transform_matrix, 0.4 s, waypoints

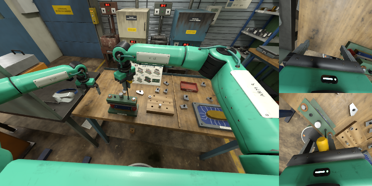R 544 102 241, 0 0 -100, 79 -61 -1, 19. L 603 391 115, 0 -1 -100, 7 -100 1, 110. Base. Head 3 46. Camera 137 7 617, 69 3 -72, 5 -100 0
right matrix: 0.615 0.789 -0.003 0.544 0.789 -0.615 0.004 0.102 0.002 -0.005 -1.000 0.241; gripper: 0.019
left matrix: 0.997 0.073 -0.004 0.603 0.073 -0.997 -0.008 0.391 -0.005 0.007 -1.000 0.115; gripper: 0.110
base: 0.000 0.000 0.000
head: 0.051 0.798

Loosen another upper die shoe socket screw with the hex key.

right matrix: 0.999 0.047 -0.008 0.542 0.047 -0.999 0.004 0.102 -0.008 -0.004 -1.000 0.241; gripper: 0.011
left matrix: 0.997 0.073 -0.004 0.602 0.073 -0.997 -0.008 0.391 -0.004 0.007 -1.000 0.115
head: 0.053 0.798
